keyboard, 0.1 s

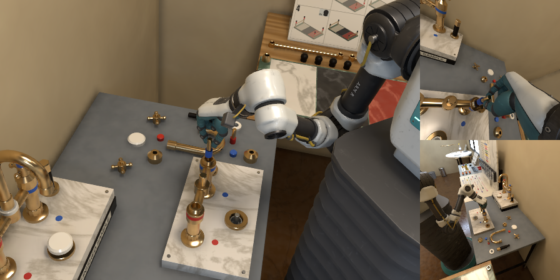R 62 729 771, 0 100 0, -82 0 58, 0, tips 15 36 124, 16 57 125, 7 45 63, -10 43 56, -22 42 51. Base. Camera 938, 6 69 73, 100 -8 0

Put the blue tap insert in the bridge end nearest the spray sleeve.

> a1 f2 s1 j1
